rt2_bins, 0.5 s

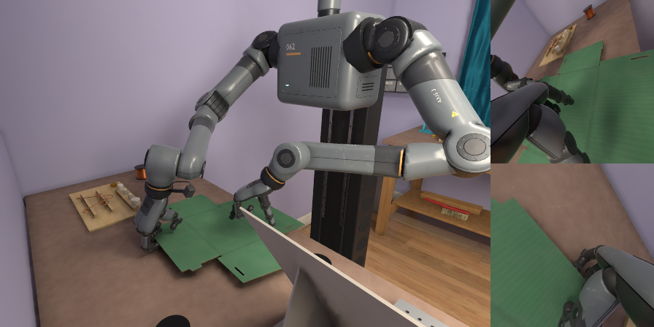R 579 -62 22, -44 -27 -86, 89 1 -46, 23, tips 17 19 108, 26 74 109, 6 44 75, -13 40 67. L 377 44 45, 0 -1 -100, -64 77 -1, 70, tips 17 13 122, 29 -104 124, 6 -44 75, -13 -41 67. Base. Camera 780 574 445, -56 -76 -34, -80 60 -2

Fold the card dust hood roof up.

0 128 128 128 128 128 128 193 128 128 128 128 128 128 128 128 128 128 128 128 152 140 123 128 128 148 71 128 128 128 128 128 128 128 128 128 128 128 128 128 128 128
